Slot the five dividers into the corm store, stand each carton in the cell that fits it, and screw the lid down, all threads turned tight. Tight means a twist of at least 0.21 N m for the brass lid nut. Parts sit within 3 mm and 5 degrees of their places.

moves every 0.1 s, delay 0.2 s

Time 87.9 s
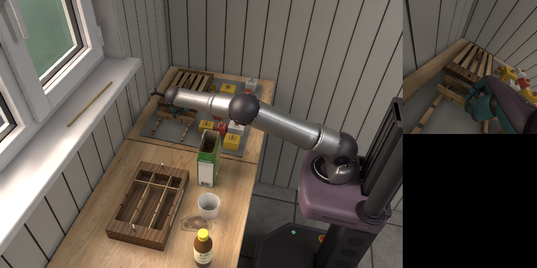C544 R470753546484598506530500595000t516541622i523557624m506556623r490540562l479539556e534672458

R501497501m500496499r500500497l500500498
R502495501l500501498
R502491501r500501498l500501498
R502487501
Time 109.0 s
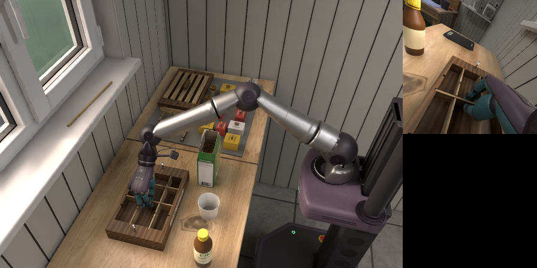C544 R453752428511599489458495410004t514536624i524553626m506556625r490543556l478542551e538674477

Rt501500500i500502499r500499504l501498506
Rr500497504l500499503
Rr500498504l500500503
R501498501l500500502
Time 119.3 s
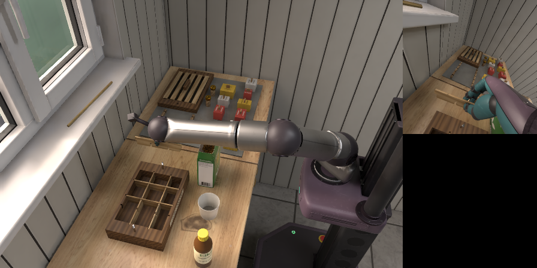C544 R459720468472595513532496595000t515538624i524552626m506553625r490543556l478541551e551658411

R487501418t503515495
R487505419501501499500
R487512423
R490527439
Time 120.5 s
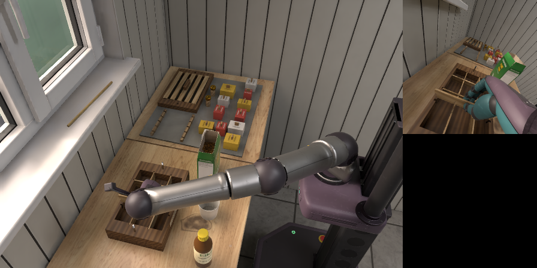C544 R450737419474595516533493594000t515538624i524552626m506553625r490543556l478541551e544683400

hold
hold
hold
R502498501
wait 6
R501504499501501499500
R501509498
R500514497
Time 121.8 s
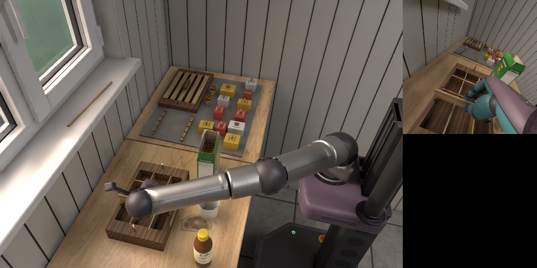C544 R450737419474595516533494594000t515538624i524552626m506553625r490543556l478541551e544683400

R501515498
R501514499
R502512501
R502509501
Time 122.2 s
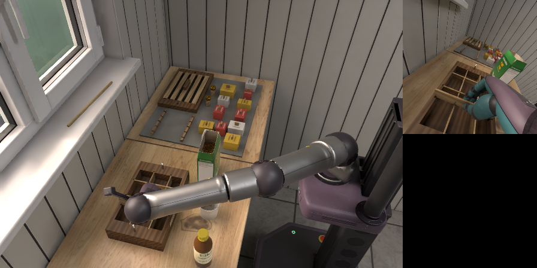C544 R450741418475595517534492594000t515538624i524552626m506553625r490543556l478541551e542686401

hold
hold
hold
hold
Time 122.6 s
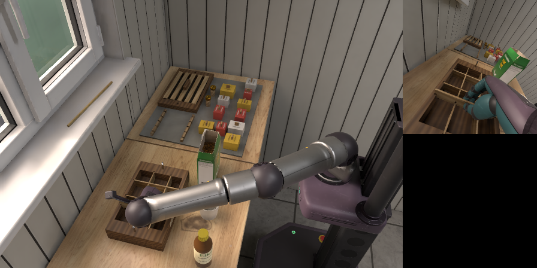C544 R450744418475595517534492594000t515538624i524552626m506553625r490543556l478541551e542688400

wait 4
R502499501500499500500
R501500500
R500501499
R501502499
R503502501
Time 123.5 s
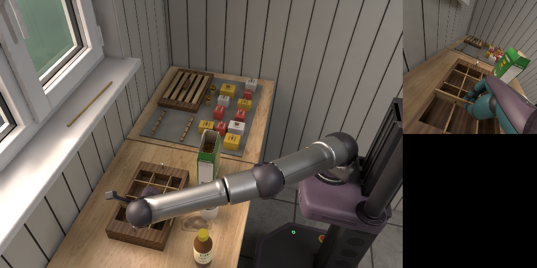C544 R450745417475595517533492594000t515538624i524552626m506553625r490543556l478541551e543687400

R504501503
R504500504
R501500503
hold
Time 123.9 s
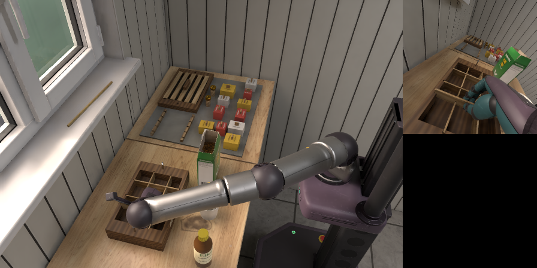C544 R450746418475595517533492594000t515538624i524552626m506553625r490543556l478541551e543688400

R500500500
R501500499
hold
R502499500
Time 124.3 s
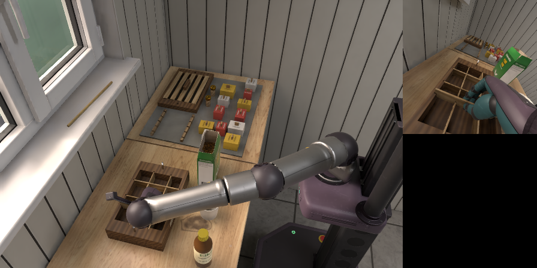C544 R450746418475595517533492594000t515538624i524552626m506553625r490543556l478541551e543688400

hold
hold
hold
R502499502500501500500
hold
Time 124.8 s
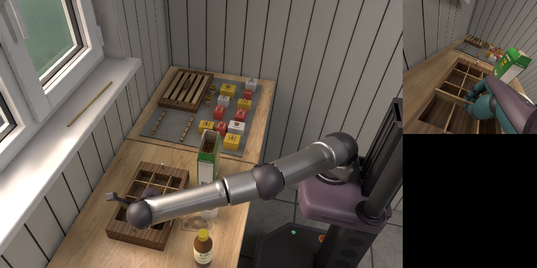C544 R450746418475595517533492594000t515538624i524552626m506553625r490543556l478541551e543688400

R502500503t504515494
R502500503
R503500502
R503500500
R503500498
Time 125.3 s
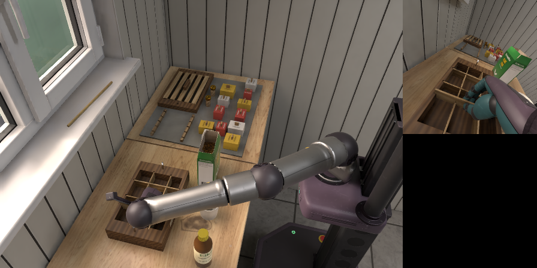C544 R450746418476595517534492594000t516538624i524552626m506553625r490543556l478541551e542688400

R502500498
R501500499
hold
R501500501
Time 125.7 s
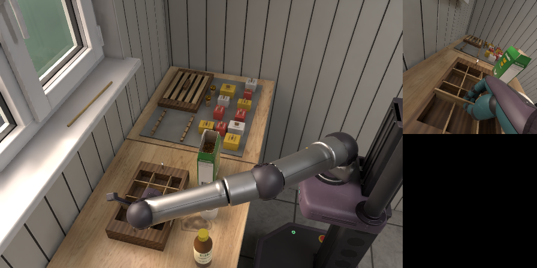C544 R451747418475595517534492594000t516539624i524552626m506553625r490543556l478541551e543688399

Rt502515495
R501499501
hold
hold
R501499502
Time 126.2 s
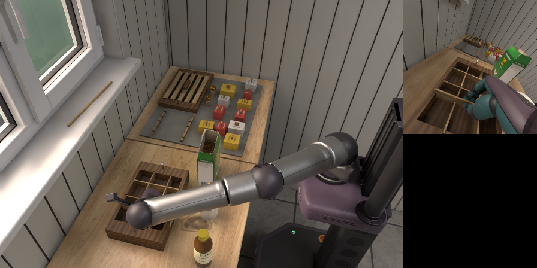C544 R451747418476595517534492594000t516539624i524552626m506553625r490543556l478541551e542689400

hold
R501500503
R501500503
R502500502
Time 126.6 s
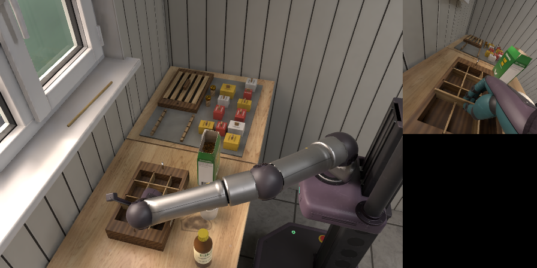C544 R450747418476595517534492594000t516539624i524552626m506553625r490543556l478541551e542689400

R503500500
R503500499
R502501499t501515495
hold
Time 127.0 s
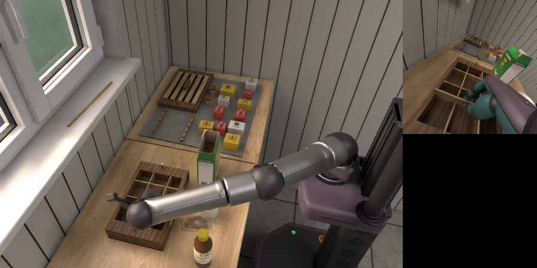C544 R451747418476595517534492594000t516539624i524552626m506553625r490543556l478541551e542688400

R500500501
hold
R501499501
hold
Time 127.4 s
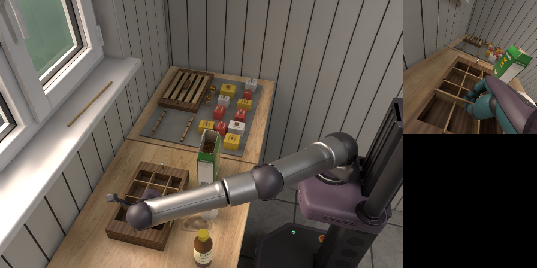C544 R450748418476595517534492594000t516539624i524552626m506553625r490543556l478541551e542689400

hold
hold
hold
R502495501500500501500
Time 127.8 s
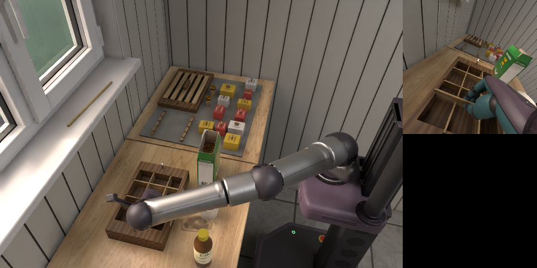C544 R450748418476595517534492594000t516539624i524552626m506553625r490543556l478541551e542689400

R502491501499500502500
R503490501499499503500
R503492501498499504500
R504495501498499504500
R503496501498499504500
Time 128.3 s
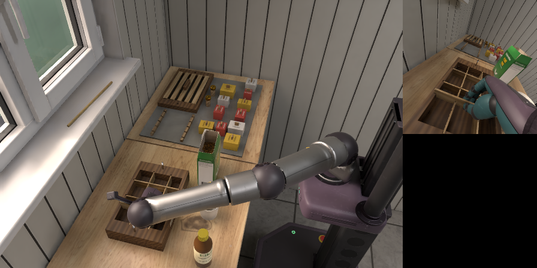C544 R451745418473595516534494594000t516539624i524552626m506553625r490543556l478541551e543687399

R503496501498498504500
R503497501498498504500
R503499501499498504500
R503502500499499503500
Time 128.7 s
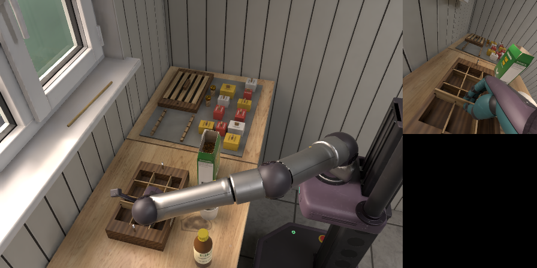C544 R451745418469594513532497595000t516539624i524552626m506553625r490543556l478541551e547683396

hold
R502501500
hold
hold
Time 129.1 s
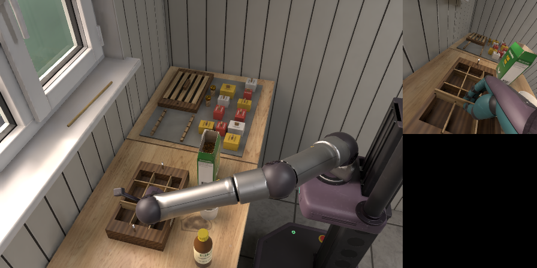C544 R451745418466593512531499595000t516539624i524552626m506553625r490543556l478541551e549680395

hold
R501500500500501500500t500515495
hold
R500500499500502500500
hold
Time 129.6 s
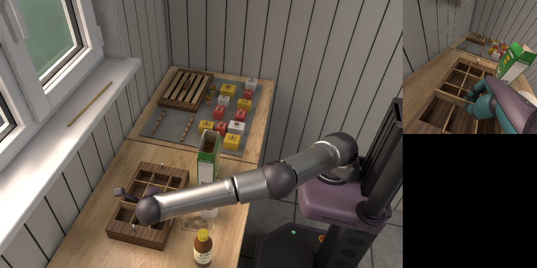C544 R451745418466593512531499595000t516539625i524552626m506553625r490543556l478541551e549680395

R501499500
R503499502
R504499503
hold
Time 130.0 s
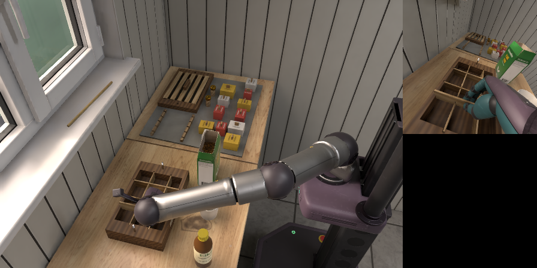C544 R451745417466593513533499594000t516539625i524552626m506554625r490543556l478541551e548682395

R503499503
R501499503
hold
R501499501
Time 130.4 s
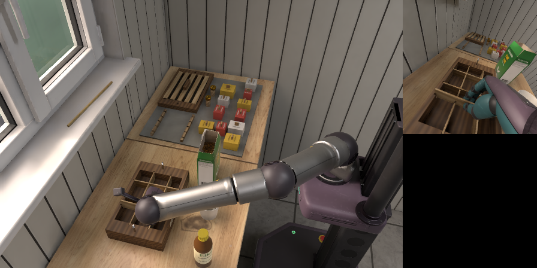C544 R451745418466593513533499594000t516539625i524552626m506553625r490543556l478541551e548681395

R501499500
R501499499
hold
hold
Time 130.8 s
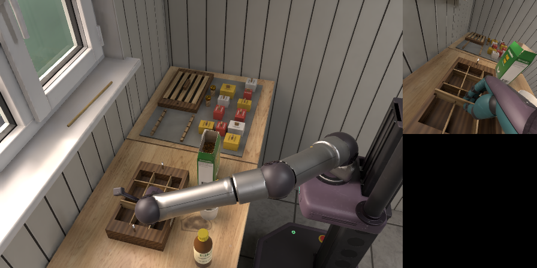C544 R451745418466593513533499594000t515539625i524552626m506553625r490543556l478541551e548681395

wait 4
R501499502
hold
R501500503
R502500501
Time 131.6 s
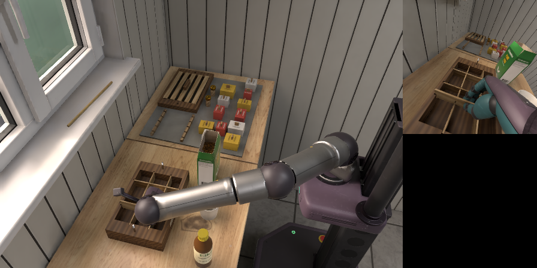C544 R451745418466593513533499594000t515539625i524552626m506553625r490543556l478541551e548681395

R503500500
R503499498
hold
hold
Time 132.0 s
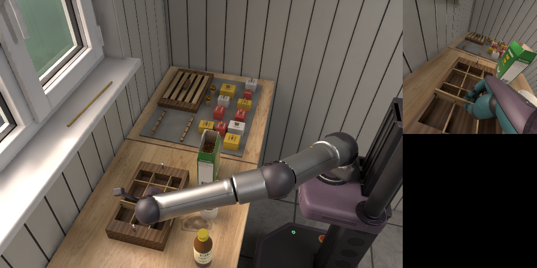C544 R451746418466593513533499594000t515539625i524552626m506553625r490543556l478541551e548681395

R502499501
hold
hold
hold
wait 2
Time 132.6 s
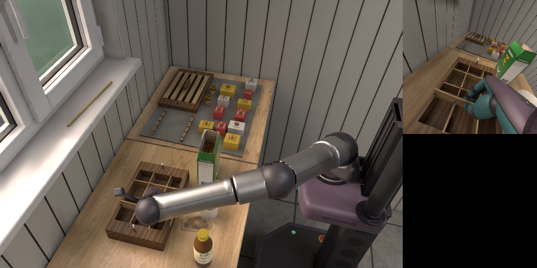C544 R451746418466593513533499594000t516539625i524552626m506553625r490543556l478541551e548681395

R501500500
R501500500500500499500
R501501500501500498500
R501501500501500497500
R501502500501500497500
R501501500501500497500
R500501500501500497500
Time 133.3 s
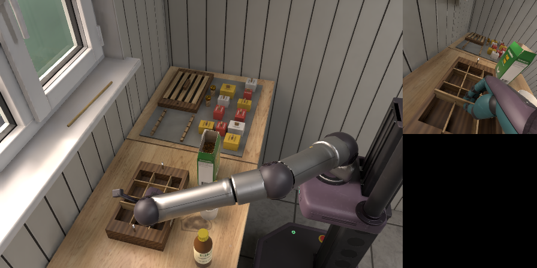C544 R451746418468594513533498594000t515539625i524552626m506553625r490543556l478541551e547682396

R500501500501500497500
hold
hold
R501499501
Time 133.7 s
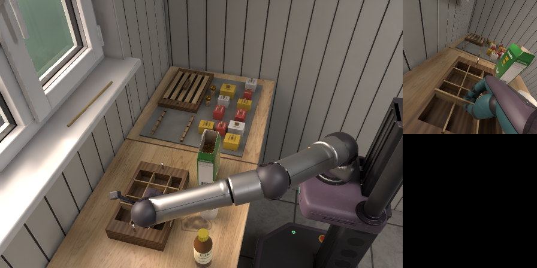C544 R451747417471595514533496594000t515539625i524552626m506554625r490543556l478541551e545685397

hold
hold
hold
R501499501500501500500
hold
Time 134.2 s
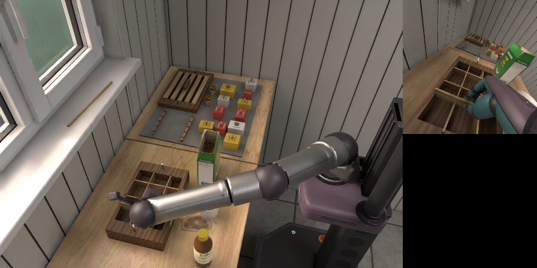C544 R451747417472595515533495594000t515539625i524552626m506554625r490543556l478541551e545686398

hold
R502499502500501500500
hold
R502499502500501500500
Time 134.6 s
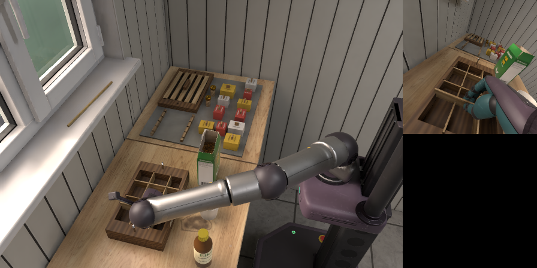C544 R451747418472595515534495594000t515539625i524552626m506554625r490543556l478541551e544686398

R502499501500501500500
R502499501
R502499502500501500500
hold
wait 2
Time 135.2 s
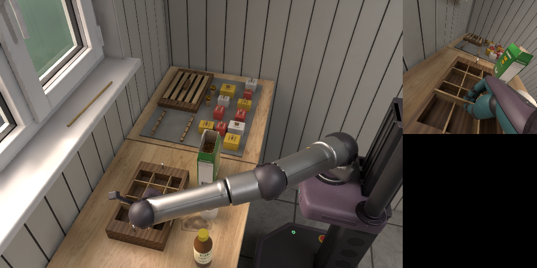C544 R451747418473595516535495593000t515539625i524552626m506554625r490543556l478541551e544686398

hold
Rt501516494
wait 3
R501500501500500499500
R501501500500500498500
R500504500501501497500
R500506500
R500506500
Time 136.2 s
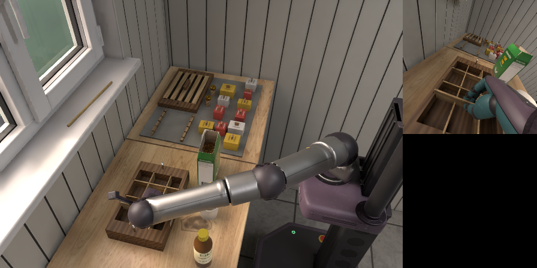C544 R451747418473595516535495593000t515539625i524552626m506553625r490543556l478541551e543687399

R501506500500500499500
R502505500
hold
hold
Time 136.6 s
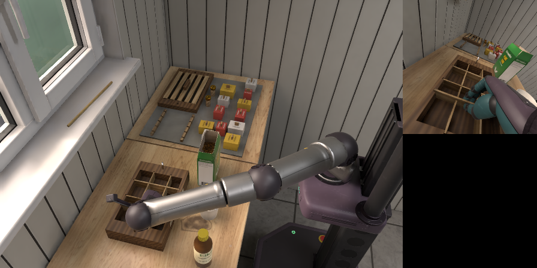C544 R450750418476596517536493593000t515539625i524552626m506554625r490543556l478541551e541690401

hold
hold
hold
R501499501t501511496i498494498m500495498
Rt500503499i499498499m500499499
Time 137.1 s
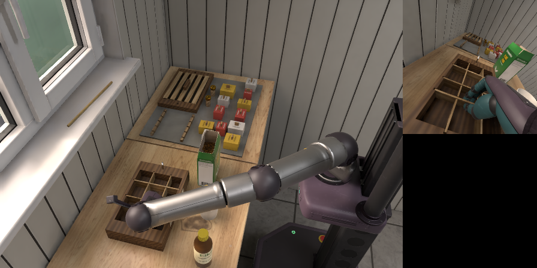C544 R451751418476596517536493593000t515539625i524552626m506554625r490543556l478541551e541691401

Rt500499500i500501500m500501500
Rt500497500i500504500m500503500
Rt500495500i500506500m500505500
Rt500492499i500510499m500508499r500500503l501498503
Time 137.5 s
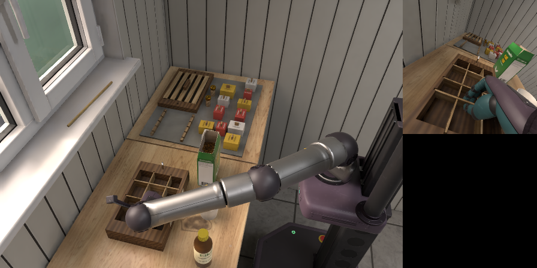C544 R450751418476596517536493593002t515537625i524553626m506555625r490543556l478541551e541691401

Rt500495500i500507500m500506500r500499504l500498505
Rt500498500i500504500m500503500r500498507l500499504
Rr500499504l500499505
Rr500500503
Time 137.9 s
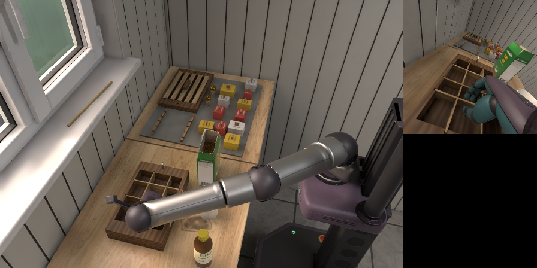C544 R450751418476596517536493593017t515530624i524562626m506562625r490542559l478539554e541691401

R502497501r500500502l501500504
R502488502r500500502l501500502
R504476504
R509460513r500499501
